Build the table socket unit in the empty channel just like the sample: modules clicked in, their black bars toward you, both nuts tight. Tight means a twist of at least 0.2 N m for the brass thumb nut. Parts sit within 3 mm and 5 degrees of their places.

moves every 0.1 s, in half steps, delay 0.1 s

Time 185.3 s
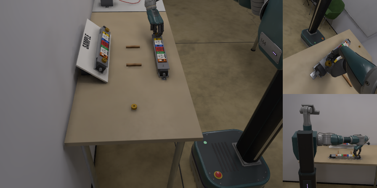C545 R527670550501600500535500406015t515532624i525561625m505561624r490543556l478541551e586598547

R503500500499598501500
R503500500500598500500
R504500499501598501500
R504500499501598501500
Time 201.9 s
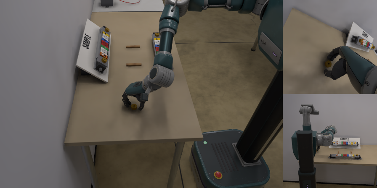C545 R496680415500600500411500545040t515519624i524574625m506574626r490541566l479539560e538591475

hold
hold
Rt500502501i499497500m500497500
Rt500508501i499491500m500491500
Rt500512500i500488500m500487500
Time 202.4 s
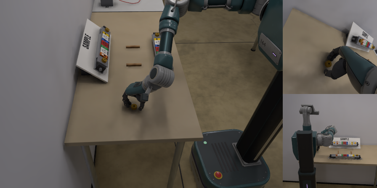C545 R496680415500600500411500545037t515520624i524572625m506572626r490541566l479539560e538591475

Rt500513500i500489500m500489500
Rt501506499i500497500m500497499l500500499
Rt501511496i499496498m500496497r500500497l500501498
Rt502518493i498492496m500493495l501500497
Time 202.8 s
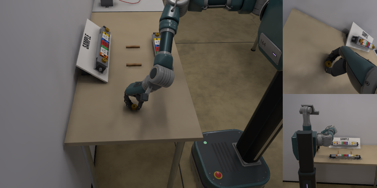C545 R496680415500600500411500545020t515529625i524563626m506563626r490541566l478539559e538591475

Rt502519494i498491497m500491496r500500497l501501497
R501496499i499489497r500500497
R501478499r500500497l501500498
R501460499r500500497l500500498
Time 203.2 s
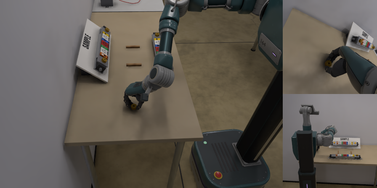C545 R496679415500600500411500545017t515531624i524563625m506562625r490541562l479540556e538591475

R503446500r500500497l500500498
R508442506500496500500
R518446524500488500500r500501497l500501498
R532460547500480500500
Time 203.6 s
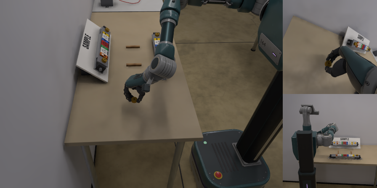C545 R497668416500600500410500543017t515530624i525563625m506562625r490540559l479540554e538585478

R544476574500468500500
R555486594500458500500r499501499l500501499
R560494609500452500500
R564498613500448500500
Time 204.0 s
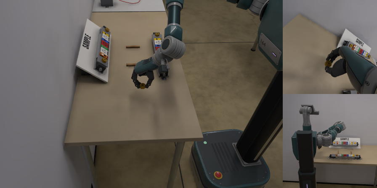C545 R506663434500600500402500518017t515530624i525563625m506562624r490542557l478541552e543578499

R567500616501448499500e595488650
R568498617501450499500e619500647
R566498609500450497500e643530643
R562500599499454499500e656556622
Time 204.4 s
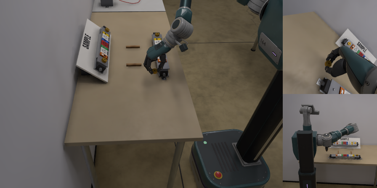C545 R521663459500600500402500480017t515530624i525563625m506562625r490542556l478542551e563576531

R551504584500462500500e643554588
R538508566500470500500e613538557
R525514540500480500500e569522531
R512516521500490500500e532512511
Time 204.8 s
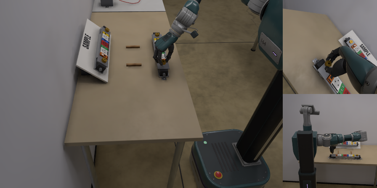C545 R531664475500600499411500455017t515530624i525563625m506562625r490542556l478542551e593586551

R505512509e513506504
Re506504500
hold
hold
R503500497
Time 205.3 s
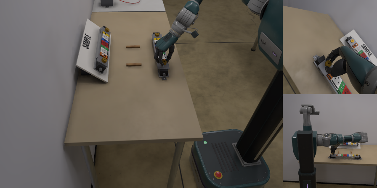C545 R531666477500600499412500452017t515530624i525563625m506562625r490542556l478542551e597587553

hold
Rt502518494m500493498r500501499
hold
hold
R501500499
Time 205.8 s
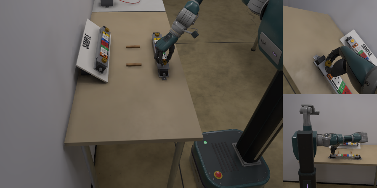C545 R532666477500600499412500452017t515531624i525563625m507563625r490543556l478542551e597587553

R501502499501500501500
R503506500
R503510500
R501512499
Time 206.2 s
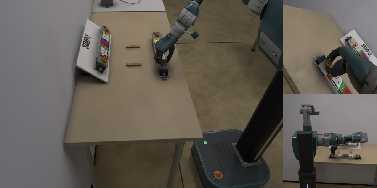C545 R532668478500600500412500452017t515531624i525563625m507563625r490543556l478542551e597587553

R501512496
R501498499
hold
hold
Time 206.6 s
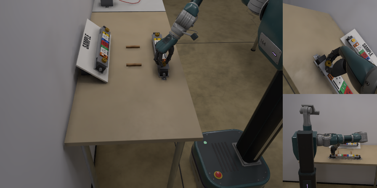C545 R531669478500600500412500452017t514531624i525563626m507563626r490543556l478542551e596588552

Ri497489496
hold
hold
hold
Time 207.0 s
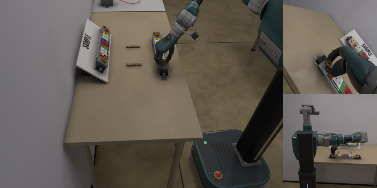C545 R532668477500600500412500452017t515531624i524563625m507563625r490543556l478542551e597587552

R501498499
hold
R500498497
R500500497
R500504497e499506499
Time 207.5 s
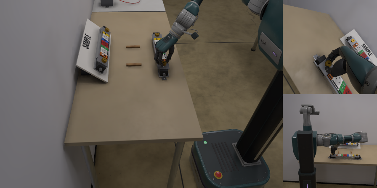C545 R531668477500600500412500452017t515531624i524563625m507563625r490543556l478542551e596587552

R501508499500498500500
R503510500
hold
R501498499
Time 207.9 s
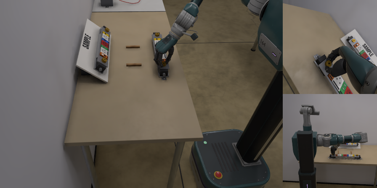C545 R531669477500600500413500452017t515531624i524563625m507562625r490543556l478542551e596588552

hold
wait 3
Rt504518495m499492497
R503498497500502500500t504520493i498488496m499491496
R501496499500510500500t505527489i498484494m499488494
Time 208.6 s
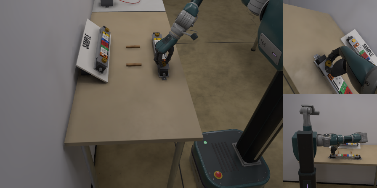C545 R531669477500600500412500452017t515530624i524563625m506562625r490543556l478542551e596588552

R501494499500522500500t504528489
R503494497501544499500t504529489i497483494m499487495
R504494496501566499500
R503496497501584501500
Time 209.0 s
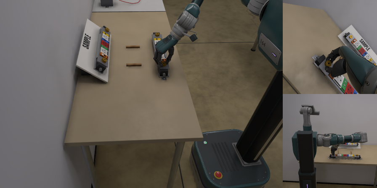C545 R531669478501600500405501468016t515531624i524563625m506562625r490543556l478542551e594588552

R503496497501596501500
R504498499500602500500i498481493
R504498499500602500500
R504498499501602499500e412512432
